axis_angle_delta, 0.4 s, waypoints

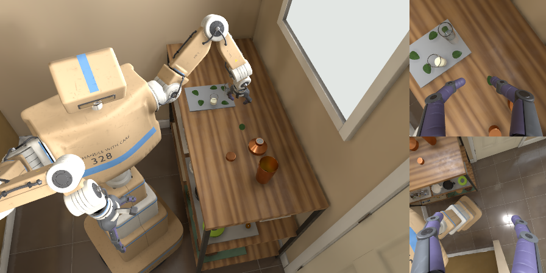R 386 -127 1271, 11 28 -95, 70 -71 -13, 126, tips 0 -74 146, 0 74 147. L 106 657 1045, -16 31 -94, 88 47 0, 47, tips 0 32 146, 0 -31 147. Base. Camera 748 -218 2182, -41 42 -81, 65 76 7

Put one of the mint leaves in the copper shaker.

right position: 0.0 0.0 0.0; rotation: 0.78 -0.63 -0.05 0.1
left position: 0.8 -0.1 -1.2; gripper: 4.7; thumb: 0.0 0.0 0.0; index: 0.0 0.0 0.0
base: 0.0 0.0 0.0
